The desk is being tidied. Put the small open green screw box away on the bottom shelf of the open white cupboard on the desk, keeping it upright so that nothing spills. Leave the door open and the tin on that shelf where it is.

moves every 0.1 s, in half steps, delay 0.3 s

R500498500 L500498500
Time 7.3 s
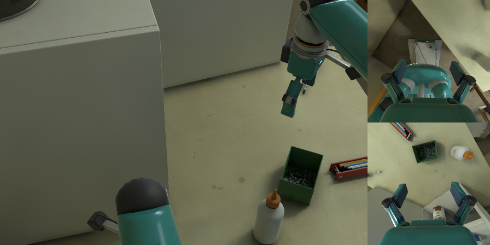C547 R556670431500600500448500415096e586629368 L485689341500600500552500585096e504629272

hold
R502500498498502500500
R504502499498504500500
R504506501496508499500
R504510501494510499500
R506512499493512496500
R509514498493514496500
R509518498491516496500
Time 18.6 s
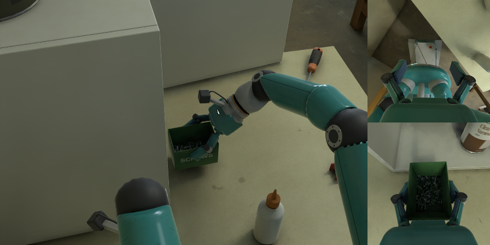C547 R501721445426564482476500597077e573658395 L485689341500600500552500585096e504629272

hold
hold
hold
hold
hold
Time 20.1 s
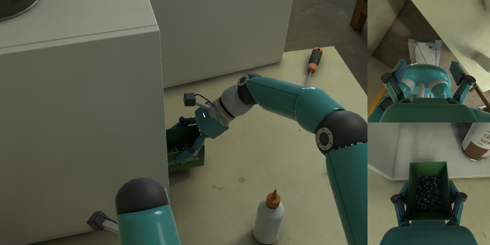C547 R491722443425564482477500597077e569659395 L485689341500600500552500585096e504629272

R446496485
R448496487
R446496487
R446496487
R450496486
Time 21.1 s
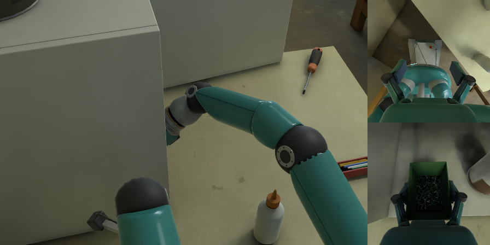C547 R462722436425564482476500597077e551666393 L485689341500600500552500585096e504629272

R480502496
R490504498
R498506500
R500504500
R502504502
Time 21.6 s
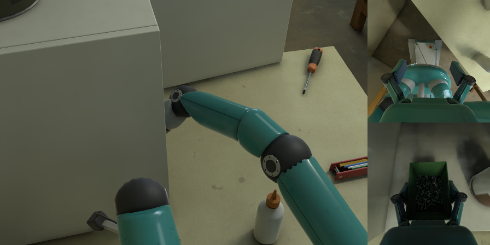C547 R454723434425564482477500597077e545671392 L485689341500600500552500585096e504629272

R502504502
R502502500
R502500498
hold
hold
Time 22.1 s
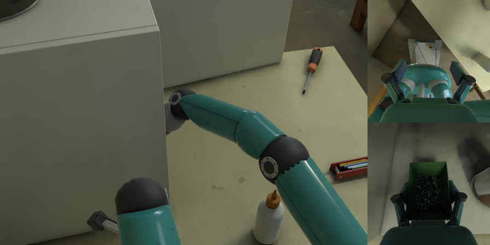C547 R454725435425564482477500597077e545673392 L485689341500600500552500585096e504629272

R500500498500500500518
hold
hold
hold
hold
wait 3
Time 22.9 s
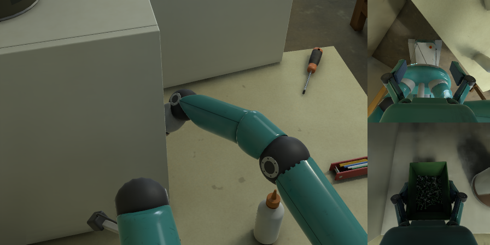C547 R454725434425564482477500597078e545673392 L485689341500600500552500585096e504629272

hold
hold
R504496501
R510494500
R518494502
R524494505
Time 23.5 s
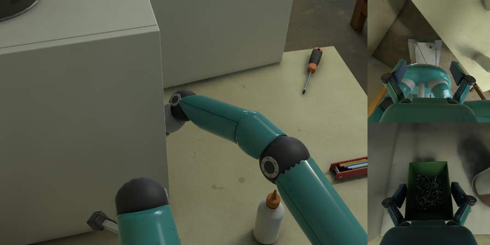C547 R454726434425564482477500597096e545673392 L485689341500600500552500585096e504629272

R529494506
R535492509
R543492511
R549492510
R555492511
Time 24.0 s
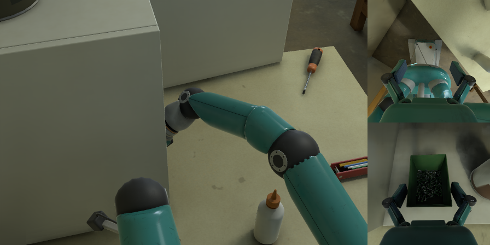C547 R460725436425564482477500597096e549669393 L485689341500600500552500585096e504629272

R561490513
R564490515
R566488518
R568490516
R571490515
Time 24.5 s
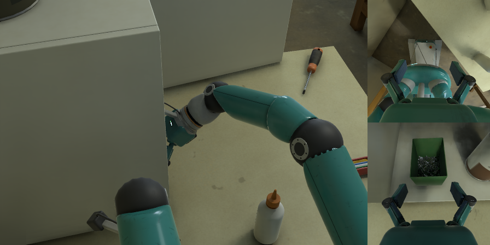C547 R473723439425564482477500597096e558663394 L485689341500600500552500585096e504629272

R569486514
R566484516
R562482515
R559482512
R551484510
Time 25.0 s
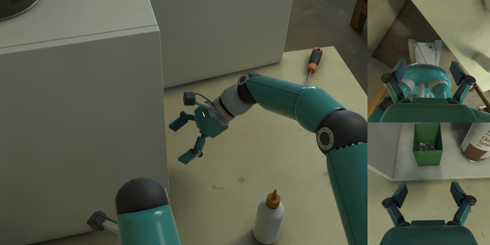C547 R492721443425564483477499597096e569658395 L485689341500600500552500585096e504629272

R545484511
R537486510
R529488506
R522490502
R514494501
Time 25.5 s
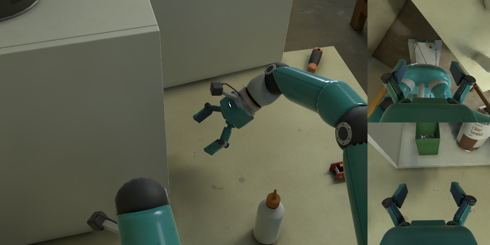C547 R509717447425564482477500597096e577655394 L485689341500600500552500585096e504629272

R506496499
hold
hold
R500498500
hold
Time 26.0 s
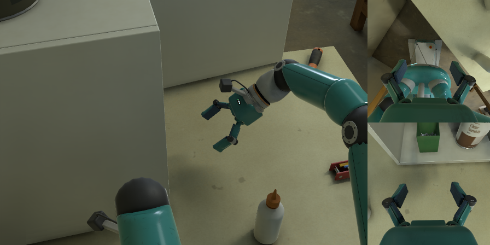C547 R513715448425564482477500597096e580654394 L485689341500600500552500585096e504629272

hold
hold
hold
hold
hold
